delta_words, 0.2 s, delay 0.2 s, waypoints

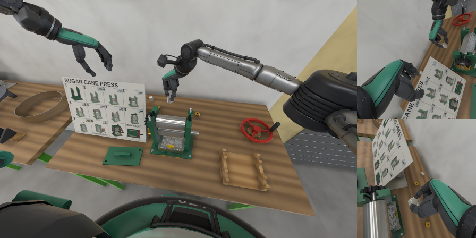R -42 353 423, -5 97 -26, -62 17 77, 7, tips 15 30 124, 16 59 126, 7 45 63, -10 42 56, -22 41 51. L -292 222 424, 1 100 0, -72 0 -70, 42, tips 15 -19 125, 21 -76 125, 4 -75 125, -12 -76 122, -27 -78 109. Base. Head 10 48. Camera 573, -1 77 64, 100 1 0

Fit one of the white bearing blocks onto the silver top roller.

R left 13 up 69 near 18 ccw 8 close 7t502513497i502488495m500500500r500500500l501499501 L right 0 open 1t501501500i499500500m500500500r500500500l500500500 B500500500
